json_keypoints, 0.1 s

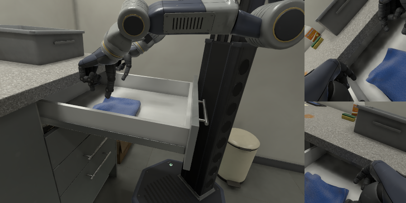R 269 -209 877, 33 23 -92, 76 -64 11, 23, tips 15 20 125, 15 73 125, 6 43 74, -10 40 66, -22 39 60. L 381 -52 883, 7 -5 -100, -46 88 -8, 30, tips 15 -16 124, 15 -78 125, 6 -43 74, -10 -40 66, -21 -39 60. Camera 495 420 1067, -49 -77 -41, -85 52 7
{"right": {"points": [229.6, -237.0, 986.9, 252.5, -195.6, 874.5, 284.8, -223.0, 879.1], "thumb": [14.8, 20.5, 124.9], "index": [14.7, 73.0, 125.1], "middle": [6.2, 43.2, 74.1], "ring": [-9.9, 40.1, 65.9], "little": [-21.5, 39.0, 59.9]}, "left": {"points": [371.9, -46.0, 1002.9, 369.1, -30.0, 881.3, 392.3, -74.5, 885.4], "thumb": [14.6, -15.6, 124.4], "index": [14.7, -78.4, 125.0], "middle": [5.9, -43.4, 74.4], "ring": [-9.7, -40.3, 65.7], "little": [-21.4, -39.0, 59.6]}}

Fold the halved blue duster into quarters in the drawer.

{"right": {"points": [245.7, -237.6, 963.6, 267.2, -190.3, 853.4, 299.9, -217.6, 856.3], "thumb": [14.9, 20.3, 124.7], "index": [14.6, 72.4, 125.0], "middle": [6.1, 43.3, 73.7], "ring": [-9.9, 40.0, 66.0], "little": [-21.0, 39.2, 59.2]}, "left": {"points": [379.7, -75.5, 978.6, 372.0, -55.0, 857.9, 395.8, -99.7, 859.5], "thumb": [14.8, -15.3, 124.4], "index": [14.7, -78.6, 125.0], "middle": [5.7, -43.6, 73.6], "ring": [-9.7, -40.2, 65.7], "little": [-21.5, -39.1, 59.6]}}
